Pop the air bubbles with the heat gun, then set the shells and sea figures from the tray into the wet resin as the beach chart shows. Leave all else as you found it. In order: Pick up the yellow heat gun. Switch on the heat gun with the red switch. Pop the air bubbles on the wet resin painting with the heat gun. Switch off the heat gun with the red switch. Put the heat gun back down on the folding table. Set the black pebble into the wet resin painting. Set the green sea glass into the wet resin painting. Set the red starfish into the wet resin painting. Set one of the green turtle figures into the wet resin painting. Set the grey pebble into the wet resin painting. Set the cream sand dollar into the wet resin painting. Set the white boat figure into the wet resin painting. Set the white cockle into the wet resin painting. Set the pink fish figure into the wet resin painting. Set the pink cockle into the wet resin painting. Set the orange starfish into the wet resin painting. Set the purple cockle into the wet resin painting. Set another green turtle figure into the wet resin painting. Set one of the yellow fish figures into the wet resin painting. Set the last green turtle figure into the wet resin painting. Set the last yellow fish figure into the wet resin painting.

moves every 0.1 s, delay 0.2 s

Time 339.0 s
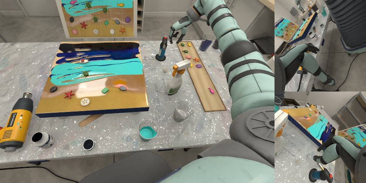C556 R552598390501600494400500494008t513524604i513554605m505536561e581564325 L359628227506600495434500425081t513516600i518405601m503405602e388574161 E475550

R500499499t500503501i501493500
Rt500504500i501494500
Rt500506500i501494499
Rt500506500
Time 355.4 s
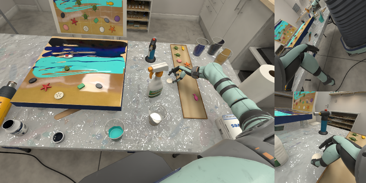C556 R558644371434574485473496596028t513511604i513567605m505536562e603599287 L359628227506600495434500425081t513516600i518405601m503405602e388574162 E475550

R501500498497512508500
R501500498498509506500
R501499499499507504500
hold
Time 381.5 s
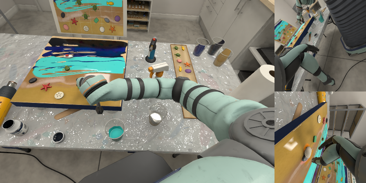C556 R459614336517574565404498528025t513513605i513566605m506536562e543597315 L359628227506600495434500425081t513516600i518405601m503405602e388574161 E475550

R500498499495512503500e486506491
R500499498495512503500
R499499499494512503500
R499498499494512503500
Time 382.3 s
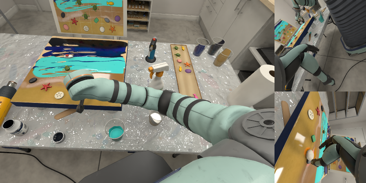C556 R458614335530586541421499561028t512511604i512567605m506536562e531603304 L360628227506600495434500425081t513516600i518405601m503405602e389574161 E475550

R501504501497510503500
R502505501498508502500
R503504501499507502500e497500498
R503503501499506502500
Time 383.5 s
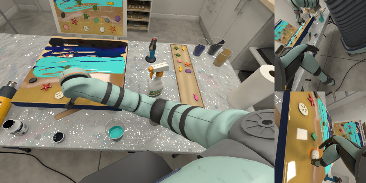C556 R458618335532591525439499579028t512511604i512567605m506536562e527605300 L360628227506600495434500425081t513516600i518405601m503405602e389574162 E475550

R503503501
R503504502
R503503502
R503502501500500501500
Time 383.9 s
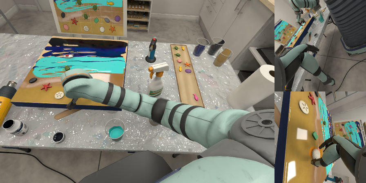C556 R459620336532591526439499579028t512511604i512567605m506536562e529605300 L360628227506600495434500425081t513516600i518405601m503405602e389574162 E475550

R503501500
R502501500
R502500500
hold
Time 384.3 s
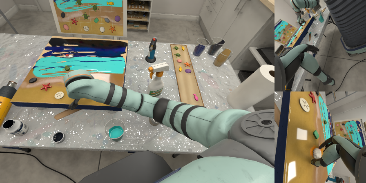C556 R459621336531591525439499579028t512511604i512567605m506536562e530606300 L360628227506600495434500425081t513516600i518405601m503405602e388574161 E475550

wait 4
R502498500
hold
hold
hold
R501498500t500506500i500495500
R501498501
Ri500495500
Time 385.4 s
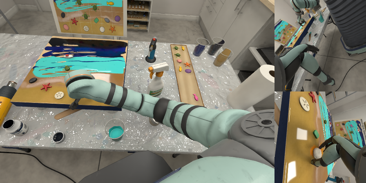C556 R460622336532591525439499579027t512512604i512567605m506536562e530606301 L360628227506600495434500425081t513516600i518405601m503405602e389574161 E475550

Rt500504500i500494500
Rt500504500i500494500
Rt500501500i500498500
Rt501504499i501496499m500500498
hold
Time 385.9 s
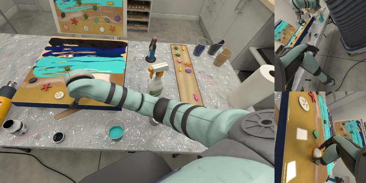C556 R460621337532591525439499579019t512517605i512561606m506536562e530606301 L360628227506600495434500425081t513516600i518405601m503405602e389574161 E475550

Rt501506499i501494499m500500497
R501498499t500506499
R500497499m500500498
R501496500m500500498
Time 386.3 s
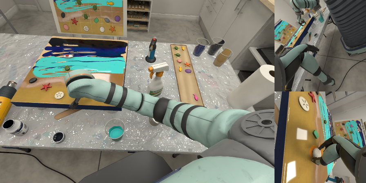C556 R460621337532591525439499579019t513517604i513560605m506536559e530606301 L360628227506600495434500425081t513516600i518405601m503405602e389574161 E475550

R501495499500499500500
R500494498499498500500
R499494497499497501500
R499495495499495502500
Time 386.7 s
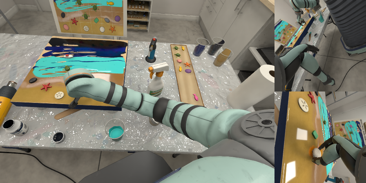C556 R459620337531592525438500578018t513517604i513560606m506536557e529605301 L360628227506600495434500425081t513516600i518405601m503405602e389574161 E475550

R499497494498494502500
R499498494497493502500e506497508
R498498493497493503500
R498498494498493503500e508494510
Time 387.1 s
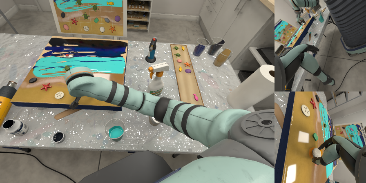C556 R458619335527593525432500573018t513517604i513560606m506536557e530605301 L360628227506600495434500425081t513516600i518405601m503405602e389574162 E475550

R498498495497493503500
R499498495497493502500e507494509
R499499495497492502500
R499499496497491502500
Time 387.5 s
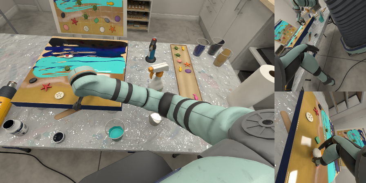C556 R457619332521595524424500565018t513517604i513560606m506536557e534604305 L360628227506600495434500425081t513516600i518405601m503405602e388574161 E475550

R499499496497491501500
R499499496497491501500
R499499496497491502500
R500499496497491502500
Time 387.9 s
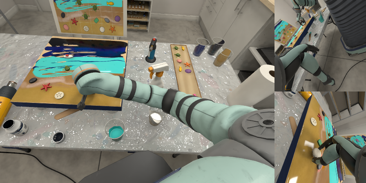C556 R455619330515596523415501553018t513517604i513560606m506536557e538602309 L360628227506600495434500425081t513516600i518405601m503405602e388574161 E475550

R500499495497491501500
R499499495497491501500
R499499496497491501500
R499499496497491501500
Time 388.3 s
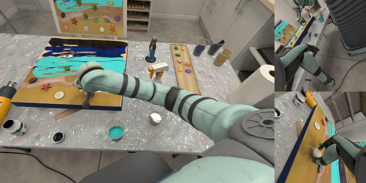C556 R454620328511597521409501542018t513517604i513560606m506536557e540601310 L360628227506600495434500425081t513516600i518405601m503405602e388574161 E475550

R499499495497491502500
R499499495497491502500
R499499496497491501500
R499499497497491501500
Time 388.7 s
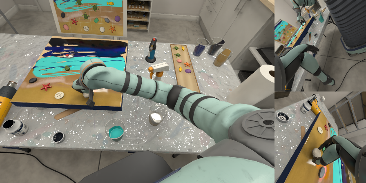C556 R453620326506598518404501529018t513517604i513560606m506536557e542600311 L360628227506600495434500425081t513516600i518405601m503405602e388574161 E475550

R499499497497491501500
R500499496497491502500
R500499496497492502500
R500500497498494501500
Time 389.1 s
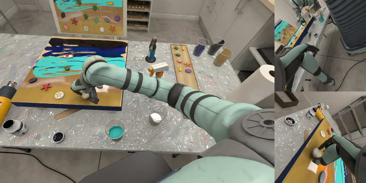C556 R452620325502599513401500514018t513517604i513560606m506536557e543599312 L360628227506600495434500425081t513516600i518405601m503405602e388574161 E475550

R500501498498496500500
R501501498499498500500
R501501499
hold
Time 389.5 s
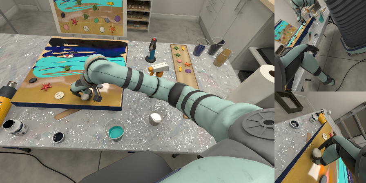C556 R451621324501599511400500507018t513517604i513560606m506536557e543599313 L359628227506600495434500425081t513516600i518405601m503405602e388574161 E475550

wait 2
R502498500
R502498501
R502499501
R502500501
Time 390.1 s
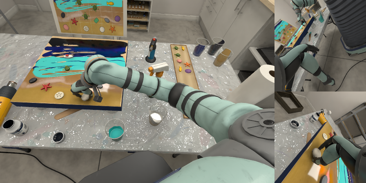C556 R452621324500599511400500507018t513517604i513560606m506536557e544599313 L360628227506600495434500425081t513516600i518405601m503405602e388574161 E475550

hold
R502499500
hold
R502498499
hold
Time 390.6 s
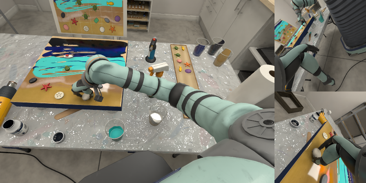C556 R452622324500599511400500507018t513517604i513560606m506536557e544599313 L360628227506600495434500425081t513516600i518405601m503405602e388574161 E475550

hold
Rt501504500i500496500
Rt500501500i500499500
Rt500499500i500501500
Rt500499500
Rt500498500i500502500
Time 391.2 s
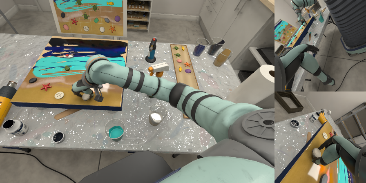C556 R452622324501599511400500507019t513517605i513561606m506536557e544599313 L359628227506600495434500425081t513516600i518405601m503405602e388574161 E475550

Rt500497500i500502500
Rt500495500i500506500m500500501
Rt500496500m500500503
Rm500500504
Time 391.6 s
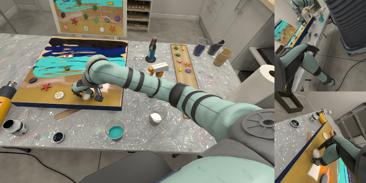C556 R452622324500599511400500507024t513514605i513564606m506536557e544599313 L359628227506600495434500425081t513516600i518405601m503405602e388574161 E475550

hold
Rm500500502
hold
hold
R501495500t500505500i500495500
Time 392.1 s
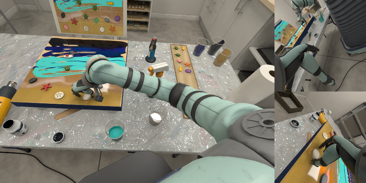C556 R452622324500599511400500507028t513511605i513568606m506536562e544599313 L359628227506600495434500425081t513516600i518405601m503405602e388574161 E475550

R501490500
R504486502t500505500i500495500
R507484505499500500500t500505499i500495499
R510484508498500500500t500501500i500498500
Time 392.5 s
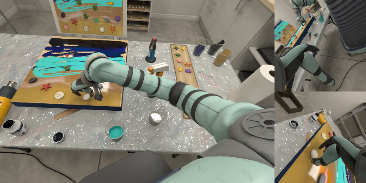C556 R452619325500599511400500507022t513515605i513564606m506536562e544598313 L360628227506600495434500425081t513516600i518405601m503405602e388574161 E475550

R512486511497500501500
R514488512t500499500i500501500
R515489513498500500500
R516489514497500500500
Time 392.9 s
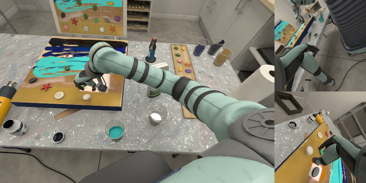C556 R456613329500600508400499507019t513517604i513561606m506536562e547595316 L360628227506600495434500425081t513516600i518405601m503405602e388574161 E475550

R516488514497500500500
R515489513498500500500
R515489513498500500500
R515490512498500500500
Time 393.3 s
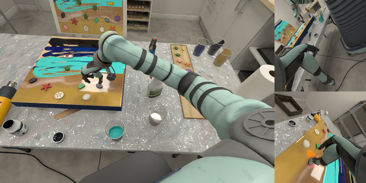C556 R463609335500600504400499507020t513517604i513562605m506536562e552592319 L359628227506600495434500425081t513516600i518405601m503405602e388574161 E475550

R515490511498500500500
R512492509498500500500e505498502
R508494506
hold
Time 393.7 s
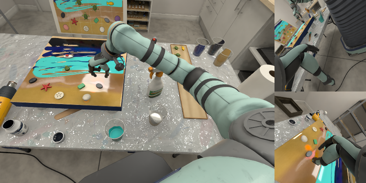C556 R469604340499600501400499507020t513517604i513562605m506536562e557588321 L359627227506600495434500425081t513516600i518405601m503405602e388574161 E475550

hold
hold
B502504501
B508514504
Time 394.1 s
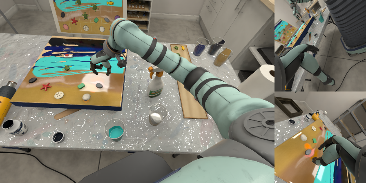C556 R470604341500600501400500507020t513517604i513562605m506536562e557588321 L359627227506600495434500425081t513516600i518405601m503405602e388574161 E475550

R499499500 B515527507
B520538510
B524544512
B525545513
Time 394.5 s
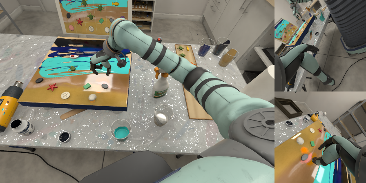C556 R469604341499600500400499507020t513517604i513562605m506536562e557588321 L358626227505600495434499425081t513516600i518405601m503405602e387574162 E475550

B522540511
B516531508
B509517505
hold
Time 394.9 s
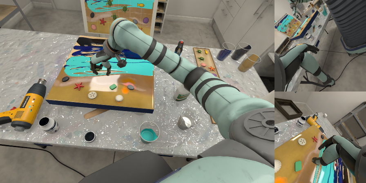C556 R471604341500600500400500507020t513517604i513562605m506536562e561588321 L361628227506600495434500425081t513516600i518405601m503405602e391573160 E475550

hold
hold
hold
hold
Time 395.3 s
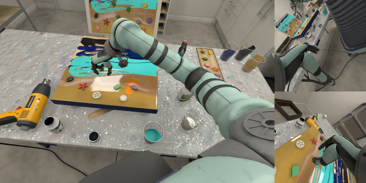C556 R470604341499600501400499507020t513517604i513562605m506536562e557588322 L359627227505600495434500425081t513516600i518405601m503405602e387573161 E475550

hold
hold
hold
hold
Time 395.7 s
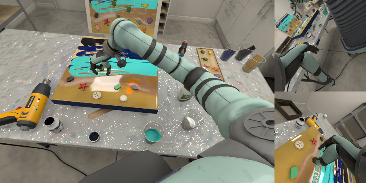C556 R470604341500600501400500507020t513517604i513562605m506536562e558588322 L360628227506600495434500425081t513516600i518405601m503405602e389574161 E475550

hold
R505493500t500502500i500497500
R511488502t500504500i500496500m500500498
R522486505t500502500i500498500m499500500
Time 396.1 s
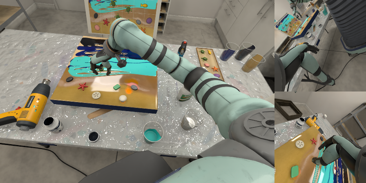C556 R471603341500600501400500507019t513517604i513561605m506536562e558587322 L359627227506600495434500425081t513516600i518405601m503405602e388574161 E475550

R533485506t500499500i500501500
R542484508t500499500m500500502
R547483509e536490497
R548484510500499500500
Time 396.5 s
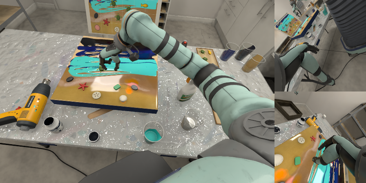C556 R484597344499600501400499507017t513518604i513560605m505536562e570583322 L360627227506600495434500425081t513516600i518405601m503405602e388574161 E475550

R549486511
R550488513499499499500e535488490
R551489514
R550490515
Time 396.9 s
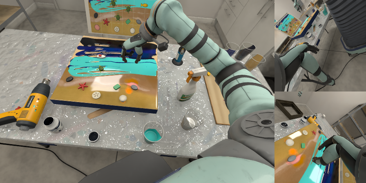C556 R502591348499600501400499506017t513518604i513561605m505536563e582579320 L359627227506600495434500425081t513516600i518405601m503405602e388573161 E475550

R549492516500499500500e525491487
R549492515
R550492512500499499500
R551492510500499499500e522489486
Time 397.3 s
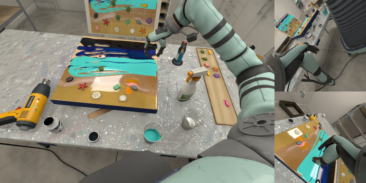C556 R526587356498600501400498505017t513518604i513561605m505536563e598574312 L359627227506600495434500425081t513516600i518405601m503405602e388574161 E475550

R552492508
R552494506499499499500
R551496504
R552497503500499499500e515493485
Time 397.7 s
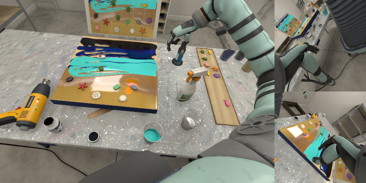C556 R546584359499600501400499504017t513518604i513561605m505536563e606570307 L359627227506600495434500425081t513516600i518405601m503405602e388574161 E475550

R553498502500498499500
R553499500
R553500497500499499500
R552502493500499499500
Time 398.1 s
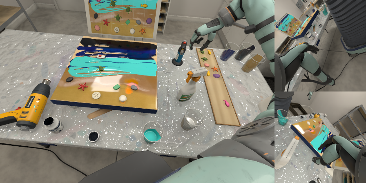C556 R568584360499600501400499502017t513518604i513561605m505536563e613567300 L359627227506600495434500425081t513516600i518405601m503405602e388574161 E475550

R552504490500499499500
R551507487
R550510485499498499500e508501485
R547515484
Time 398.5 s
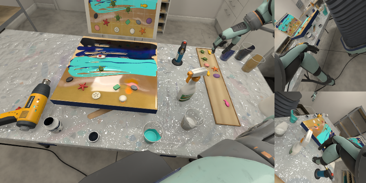C556 R594586356498600501400498500017t513518604i513561605m505536563e620563290 L359627227506600495434500425081t513516600i518405601m503405602e388574162 E475550

R544520483500499499500
R541524481500498499500
R538527479
R535532479499499499500
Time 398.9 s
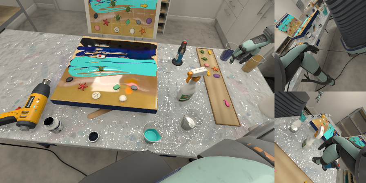C556 R611593350498600501400498498017t513518604i513561605m505536563e622565285 L359627227506600495434500425081t513516600i518405601m503405602e388574162 E475550

R531536480499498499500
R523541482
R515546483500498499500e492530492
R507549484
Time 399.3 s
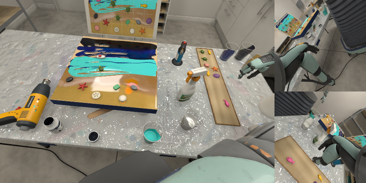C556 R626610341498600501400498495017t513518604i513561605m505536563e622573279 L359627227505600495434500425081t513516600i518405601m503405602e387574162 E475550

R502548486500499499500
R499543488499499499500
R499536489499499499500
R500526493500499499500e488518500
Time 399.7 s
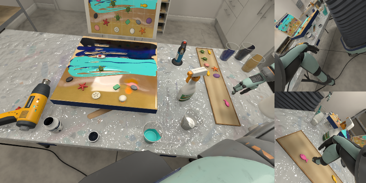C556 R628632335499600500400499493017t513518604i513561605m505536563e617587276 L359627227505600495434500425081t513516600i518405601m503405602e388574162 E475550

R500517496
R499508498
R500501499
hold
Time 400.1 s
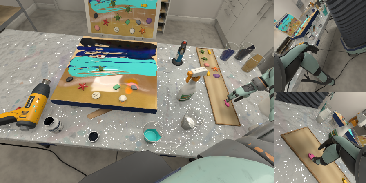C556 R627640333499600500400499492017t513518604i513561605m505536563e614592277 L359627227505600495434500425081t513516600i518405601m503405602e388574162 E475550

hold
R500499500
hold
R500500500
R501501500
R501502500
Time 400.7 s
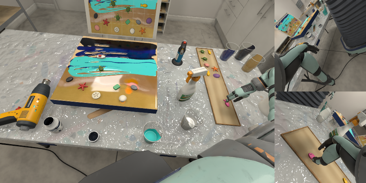C556 R627641333500600500400500492017t513518604i513561605m505536563e613592277 L359627227505600495434500425081t513516600i518405601m503405602e388574162 E475550

R500503501
R499505501501501500500
R500507500
R500507500500501500500
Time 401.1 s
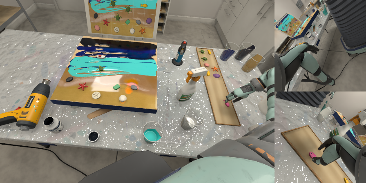C556 R627643333500600501400500493017t513518604i513561605m505536563e612593278 L359627227505600495434500425081t513516600i518405601m503405602e388574162 E475550

R500507500
R500506500
R499505500
R500503499
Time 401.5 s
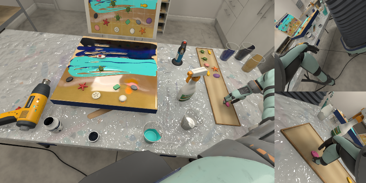C556 R627647334499600500400499494017t513518604i513561605m505536563e611594279 L359627227505600495434500425081t513516600i518405601m503405602e388574162 E475550

R500501498
R500500499
hold
hold
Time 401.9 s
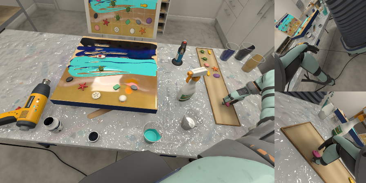C556 R627648333499600500400499494017t513518604i513561605m505536563e610595279 L359627227505600495434500425081t513516600i518405601m503405602e388574162 E475550

hold
hold
R499499499
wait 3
Rt500504500i500495500
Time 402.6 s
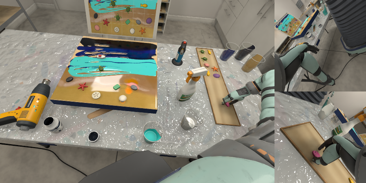C556 R627648333499600500400500494017t513518604i513560605m505536563e610595279 L359627227505600495434500425081t513516600i518405601m503405602e388574162 E475550

hold
Rt500504500i500495500
Rt500504500i500494500
hold
Rt500503500i501494500
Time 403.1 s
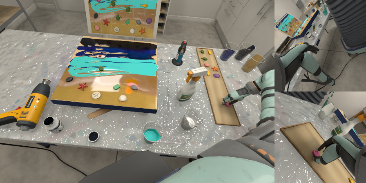C556 R627648333499600500400499494010t513523604i513556606m505536563e610595279 L359627227506600495434500425081t513516600i518405601m503405602e388574162 E475550

Rt500503501i501494500
Rt500503500i501493499
Rt500501499i500496498
Rt500505498i501494498m500500498
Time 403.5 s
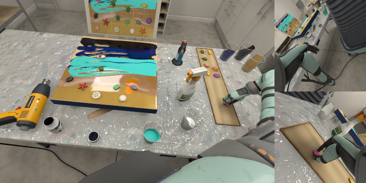C556 R627648334499600500400499494006t513525605i513552606m505536563e610595279 L359627227506600495434500425081t513516600i518405601m503405602e388574162 E475550

Rm500500497
Rt500507499
Rm500500497
hold
